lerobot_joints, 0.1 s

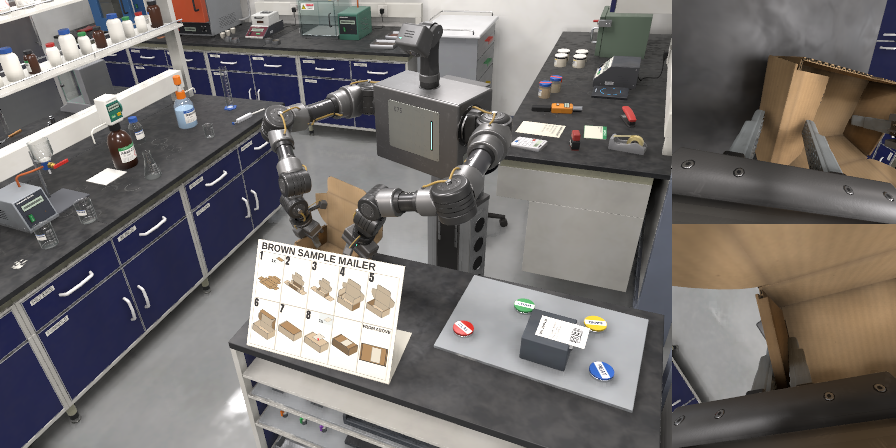R joints 95 12 -123 87 -68 25 -16, 471 -158 915, -35 -6 -94, 0 100 -7, 12. L joints 88 24 -105 106 -51 -2 -10, 484 45 945, 1 -43 -90, 1 -90 43, 47. Torso joints 801. Base. Camera 1415 1117 1995, -53 -65 -54, -73 68 -9
{"right_j1.pos": 94.9, "right_j2.pos": 11.7, "right_j3.pos": -122.5, "right_j4.pos": 86.9, "right_j5.pos": -68.1, "right_j6.pos": 25.0, "right_j7.pos": -16.1, "right_grip.pos": 11, "left_j1.pos": 87.6, "left_j2.pos": 24.0, "left_j3.pos": -104.5, "left_j4.pos": 105.8, "left_j5.pos": -50.6, "left_j6.pos": -2.4, "left_j7.pos": -10.1, "left_grip.pos": 43, "t1.pos": 801.5, "forward.pos": 0.0, "left.pos": 0.0, "turn_left.pos": 0.0}

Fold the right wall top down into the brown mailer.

{"right_j1.pos": 94.7, "right_j2.pos": 10.6, "right_j3.pos": -123.1, "right_j4.pos": 86.3, "right_j5.pos": -68.7, "right_j6.pos": 24.9, "right_j7.pos": -15.9, "right_grip.pos": 8, "left_j1.pos": 88.9, "left_j2.pos": 21.2, "left_j3.pos": -105.4, "left_j4.pos": 104.5, "left_j5.pos": -53.8, "left_j6.pos": -1.9, "left_j7.pos": -7.9, "left_grip.pos": 39, "t1.pos": 801.1, "forward.pos": 0.0, "left.pos": 0.0, "turn_left.pos": 0.0}
